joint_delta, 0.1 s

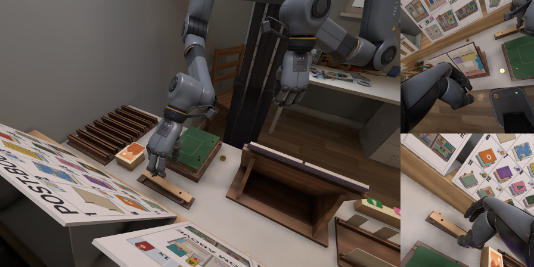R joints 8 12 -32 77 -15 -50 52, 559 -147 103, 0 0 -100, 99 -14 0, 46, tips 17 15 124, 26 78 125, 6 78 125, -13 40 67. L joints -2 27 -52 134 3 -113 76, 306 90 271, -43 -9 -90, -83 -35 44, 10, tips 17 -33 124, 25 -60 124, 6 -61 125, -14 -61 121. Torso joints 931. Base. Camera 852 43 513, -73 -25 -64, -38 92 8

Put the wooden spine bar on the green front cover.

R494504504505500500501501t500500500i500500500m500500500r500500499 L503497496499500499499501t500500500i500500500m500501499r500500500
